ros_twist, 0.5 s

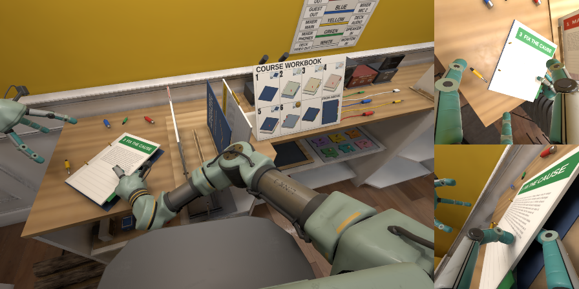R 500 273 50, 81 57 -16, -6 -19 -98, 28, tips 0 4 127, 16 27 147, -18 25 147. L 577 448 166, 11 -41 -91, 29 -86 42, 142, tips 0 82 147, 71 -41 147, -71 -41 147. Base. Head -9 49. Camera 104 -8 587, 65 -10 -75, -15 -99 0

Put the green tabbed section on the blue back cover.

right_twist: {linear: {x: -0.058, y: -0.078, z: -0.024}, angular: {x: -0.07, y: 0.42, z: -0.12}}
right_gripper: {position: 0.048}
right_thumb: {thumb_x: 0.000, thumb_y: -0.056, thumb_z: 0.036}
right_index: {index_x: 0.015, index_y: -0.022, index_z: 0.001}
right_middle: {middle_x: -0.031, middle_y: -0.013, middle_z: -0.003}
left_twist: {linear: {x: 0.000, y: 0.000, z: 0.000}, angular: {x: 0.00, y: 0.00, z: 0.00}}
left_gripper: {position: 0.142}
left_thumb: {thumb_x: 0.000, thumb_y: 0.000, thumb_z: 0.000}
left_index: {index_x: 0.000, index_y: 0.000, index_z: 0.000}
left_middle: {middle_x: 0.000, middle_y: 0.000, middle_z: 0.000}
cmd_vel: {linear: {x: 0.000, y: 0.000}, angular: {z: 0.000}}
head: {pan: 0.00, tilt: 0.00}
